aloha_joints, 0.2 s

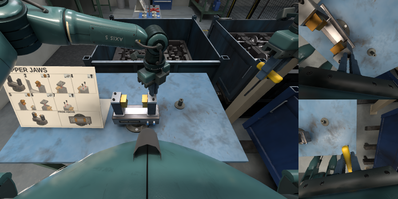R joints 101 73 -80 109 -80 108 -151, 393 -358 331, 0 0 -100, 17 -99 0, 16. L joints 103 9 -107 89 -77 75 -64, 441 -22 206, 0 0 -100, 63 -77 0, 9. Torso joints 405. Base. Head -1 51. Camera 106 -1 567, 63 -1 -77, -1 -100 0
[1.796, 0.156, -1.866, 1.549, -1.336, 1.317, -1.124, 0.08, 1.765, 1.270, -1.403, 1.911, -1.395, 1.885, -2.641, 0.15, 0.405, 0.000, 0.000, 0.000, -0.011, 0.884]

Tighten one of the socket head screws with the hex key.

[1.763, 0.165, -1.824, 1.548, -1.373, 1.357, -1.650, 0.00, 1.764, 1.270, -1.404, 1.912, -1.395, 1.884, -2.641, 0.00, 0.405, 0.000, 0.000, 0.000, -0.011, 0.883]
